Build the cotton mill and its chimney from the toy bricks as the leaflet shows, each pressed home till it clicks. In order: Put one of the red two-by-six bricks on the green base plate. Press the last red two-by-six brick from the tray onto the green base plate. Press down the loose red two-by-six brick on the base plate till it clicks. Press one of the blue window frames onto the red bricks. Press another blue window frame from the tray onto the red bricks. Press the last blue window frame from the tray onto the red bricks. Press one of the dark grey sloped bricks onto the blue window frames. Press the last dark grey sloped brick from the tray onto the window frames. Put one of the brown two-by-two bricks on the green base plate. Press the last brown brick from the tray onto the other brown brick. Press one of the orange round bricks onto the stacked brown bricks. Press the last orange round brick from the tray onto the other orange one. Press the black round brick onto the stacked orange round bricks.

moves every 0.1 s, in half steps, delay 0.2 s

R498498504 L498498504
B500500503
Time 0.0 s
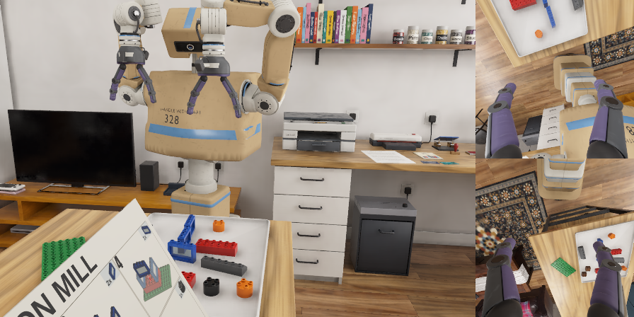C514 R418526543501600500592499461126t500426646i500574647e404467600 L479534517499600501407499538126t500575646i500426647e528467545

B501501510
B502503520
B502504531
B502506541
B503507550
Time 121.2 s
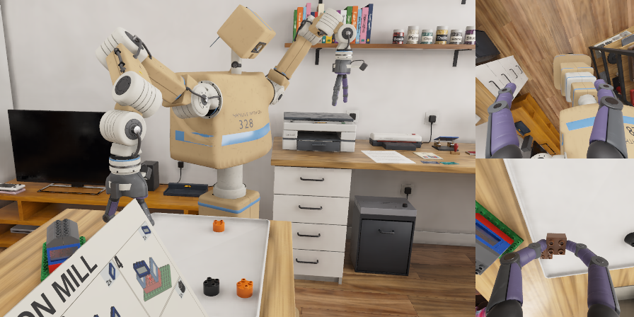C514 R440590435501600500594499465025t500481645i500523646e427494487 L593534609499600499451499413126t500575646i500426647e572467662

R482500579500490500500e466474545
R479502589501480498500e468470552
R474502589503470499500
R465504585502466501500
R456504579500464500500
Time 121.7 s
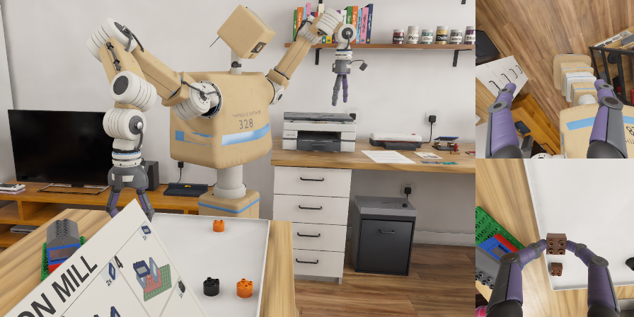C514 R436591455501600500597499477025t500481645i500523646e418487499 L593534609499600499451499413126t500575646i500426647e572467662

R441504564501464498500
R426504547503462499500
R415504523503462499500
R410504502500464500500
R411504485500464500500
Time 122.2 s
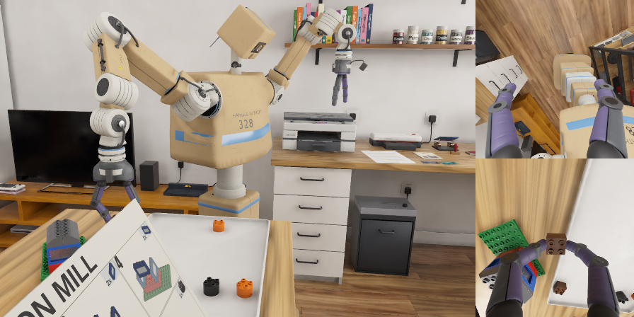C514 R420593469502600501599498510025t500481645i500523646e412484511 L593534609499600499451499413126t500575646i500426647e572467662

R414504477499466502500
R417508476499468502500
R424514479499472502500
R445520486499482502500
R466524493
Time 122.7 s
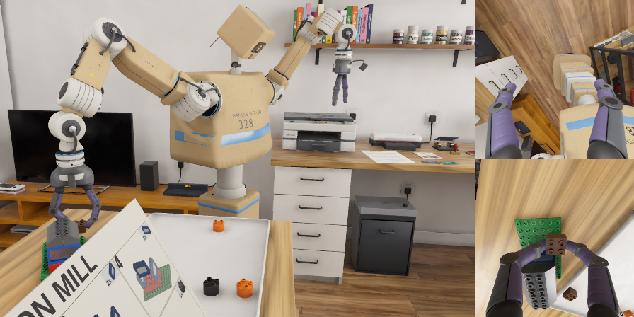C514 R399596464502600501592498539025t500481645i500523646e410488508 L593534609499600499451499413126t500575646i500426647e572467662

R486520498
R496514500
hold
hold
hold
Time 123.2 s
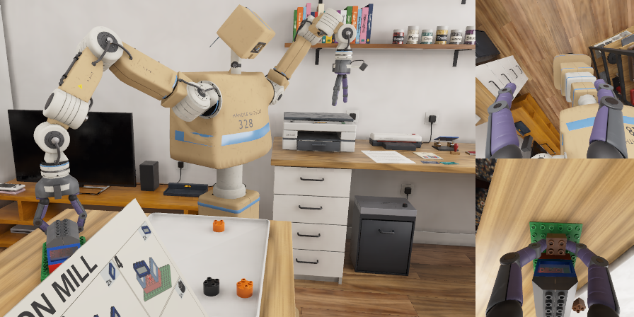C514 R394601462501600501591498542025t500481645i500523646e409493505 L593534609499600499451499413126t500575646i500426647e572467662

R499502502
R499506502
R499510502
R499508502
R501504503
R501504503
